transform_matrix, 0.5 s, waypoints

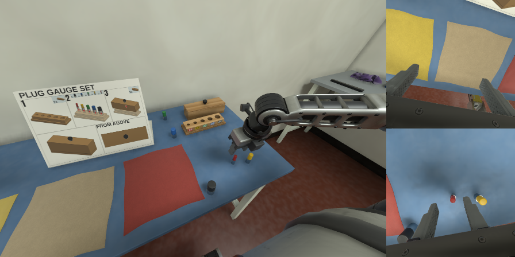R 338 -284 959, 22 0 -98, 0 -100 0, 45. L 396 404 1088, 0 0 -100, 0 -100 0, 110. Base. Head -20 43. Camera 118 -28 1338, 69 -25 -68, -34 -94 0
right matrix: 0.977 0.003 0.215 0.338 0.002 -1.000 0.004 -0.284 0.215 -0.003 -0.977 0.959; gripper: 0.045
left matrix: 1.000 0.001 0.000 0.396 0.001 -1.000 0.000 0.404 0.000 0.000 -1.000 1.088; gripper: 0.110
base: 0.000 0.000 0.000
head: -0.349 0.749

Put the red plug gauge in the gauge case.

right matrix: 0.975 0.011 0.223 0.339 0.011 -1.000 0.002 -0.287 0.223 0.000 -0.975 0.929; gripper: 0.034
head: -0.346 0.747
